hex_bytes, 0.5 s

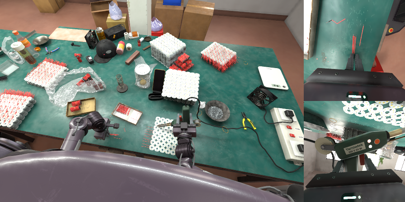R 181 683 328, 17 23 96, -96 27 11, 54. L -269 805 265, -1 100 0, -13 0 -99, 5. Base. Head 12 58. Camera 1567, 0 85 53, 100 0 0

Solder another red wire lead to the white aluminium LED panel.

8008008008008008009778C48017F8800800800EEA800800800800800
